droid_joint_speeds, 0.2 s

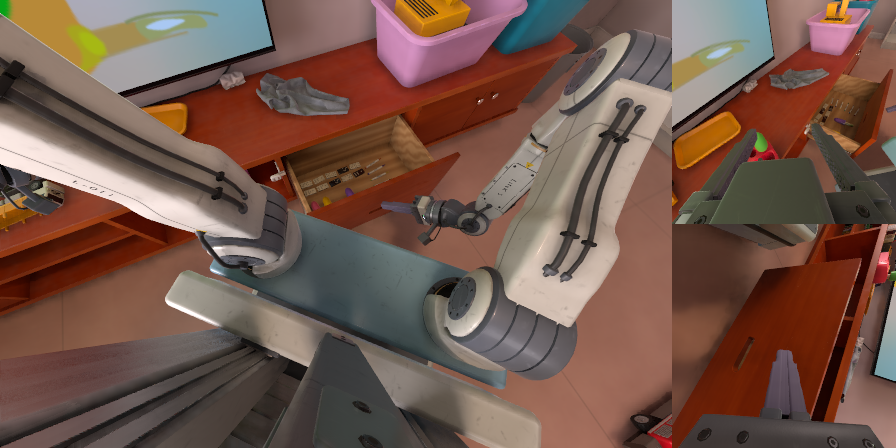R joints 7 63 138 107 59 -115, 551 -18 196, 14 81 -57, 10 56 82, 0. L joints 110 14 124 49 80 -142, 366 482 482, 82 -9 -56, -10 -99 0, 80. Torso joints 210. Camera 212 20 818, 34 13 -93, 35 -94 0

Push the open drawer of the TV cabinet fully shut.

[-0.23, -0.05, -0.13, 0.10, 0.02, 0.22, 1.00, 0.00, 0.00, 0.00, 0.00, 0.00, 0.00, 0.00, 0.000]
